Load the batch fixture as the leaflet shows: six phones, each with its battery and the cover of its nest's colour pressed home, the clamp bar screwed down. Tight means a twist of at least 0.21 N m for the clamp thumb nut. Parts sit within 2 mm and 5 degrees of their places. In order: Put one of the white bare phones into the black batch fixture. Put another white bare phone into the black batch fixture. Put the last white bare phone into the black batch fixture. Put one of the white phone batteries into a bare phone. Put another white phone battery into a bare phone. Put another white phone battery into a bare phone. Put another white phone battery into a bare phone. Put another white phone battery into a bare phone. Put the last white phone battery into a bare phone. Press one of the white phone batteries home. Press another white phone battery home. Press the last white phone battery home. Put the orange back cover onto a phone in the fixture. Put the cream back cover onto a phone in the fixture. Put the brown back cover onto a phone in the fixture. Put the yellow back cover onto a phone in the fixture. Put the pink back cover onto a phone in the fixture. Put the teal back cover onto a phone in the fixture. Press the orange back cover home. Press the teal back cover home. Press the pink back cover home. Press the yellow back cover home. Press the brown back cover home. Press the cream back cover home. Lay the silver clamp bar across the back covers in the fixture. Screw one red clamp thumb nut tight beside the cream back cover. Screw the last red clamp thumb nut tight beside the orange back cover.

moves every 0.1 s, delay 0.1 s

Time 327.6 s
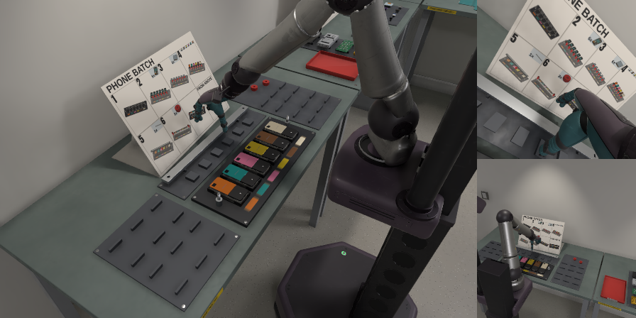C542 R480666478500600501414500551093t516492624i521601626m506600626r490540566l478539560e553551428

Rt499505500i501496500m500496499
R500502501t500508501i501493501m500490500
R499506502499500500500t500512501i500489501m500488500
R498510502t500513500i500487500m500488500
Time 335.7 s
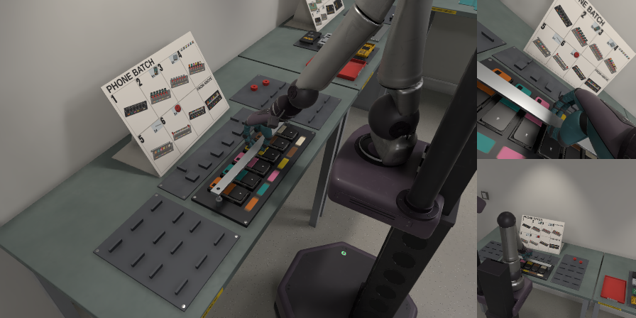C542 R515670456500600500415500552020t515528624i524563625m507563625r490542556l478542551e580541433

hold
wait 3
R501500500
R501501500
R501502499
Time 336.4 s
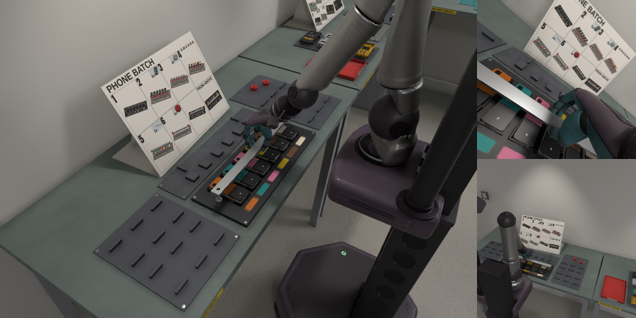C542 R515671456500600500415500552020t515528624i524563625m507563625r490542556l478542551e580541433

R502502500
R502502500
R502502501
R501502500
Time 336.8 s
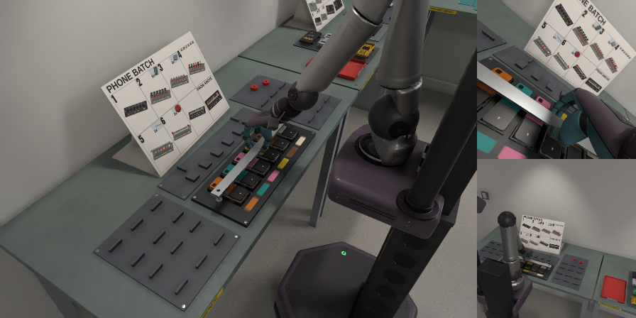C542 R515672456500600500415500552020t515528624i524563625m507563625r490542556l478542551e579542433

R501502500
R501502500
Rt505531488r500501500
hold
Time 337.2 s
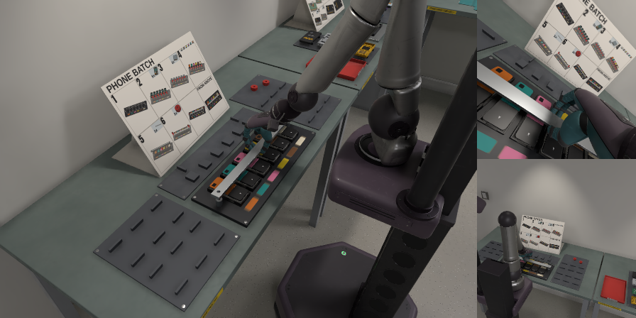C542 R515673456500600500415500552020t515528624i524563625m507563625r490542556l478542551e578542434

hold
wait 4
R501501500
R501502501
R501503501
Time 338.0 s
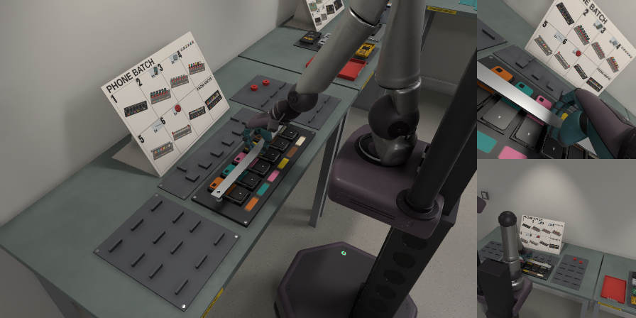C542 R515673456500600500415500552020t515528624i524563625m507563625r490543556l478542551e577542434

R501504501
R501504500
R502505500
R501504500
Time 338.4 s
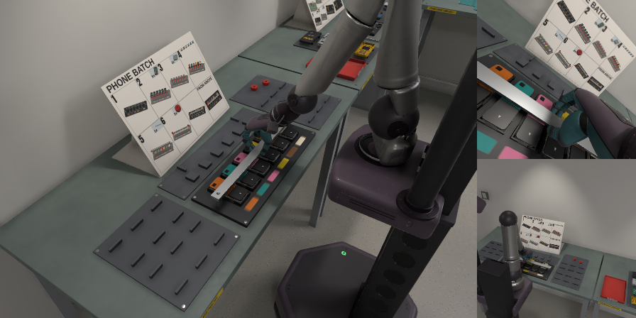C542 R515675456500600500415500552020t515528624i524563625m507563625r490543556l478542551e575542435

R501504501
R501504501
R501505501
R501505500
